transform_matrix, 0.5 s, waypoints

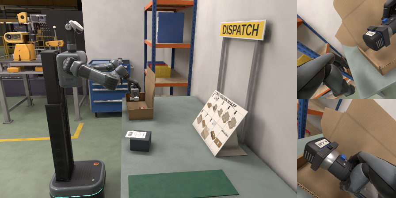R 520 66 1002, 0 0 -100, 100 7 0, 43, tips 17 20 123, 27 79 124, 6 79 125, -16 87 121. L 452 326 1013, 1 0 -100, -100 -7 -1, 52, tips 17 -12 124, 27 -81 124, 6 -81 125, -16 -81 121. Base. Camera 442 -1712 1522, 11 94 -31, 99 -11 1
right matrix: -0.067 0.998 -0.003 0.520 0.998 0.067 -0.002 0.066 -0.002 -0.003 -1.000 1.002; gripper: 0.043; thumb: 0.017 0.020 0.123; index: 0.027 0.079 0.124; middle: 0.006 0.079 0.125; ring: -0.016 0.087 0.121
left matrix: 0.066 -0.998 0.011 0.452 -0.998 -0.066 0.001 0.326 0.000 -0.011 -1.000 1.013; gripper: 0.052; thumb: 0.017 -0.012 0.124; index: 0.027 -0.081 0.124; middle: 0.006 -0.081 0.125; ring: -0.016 -0.081 0.121
base: 0.000 0.000 0.000

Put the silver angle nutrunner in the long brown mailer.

right matrix: -0.060 0.998 -0.002 0.518 0.998 0.060 -0.001 0.067 0.000 -0.002 -1.000 0.932; gripper: 0.028; thumb: 0.020 0.050 0.114; index: 0.026 0.062 0.121; middle: 0.006 0.069 0.122; ring: -0.019 0.083 0.121
left matrix: 0.066 -0.998 0.012 0.451 -0.998 -0.066 0.002 0.326 -0.001 -0.012 -1.000 1.014; thumb: 0.017 -0.013 0.124; middle: 0.006 -0.081 0.124
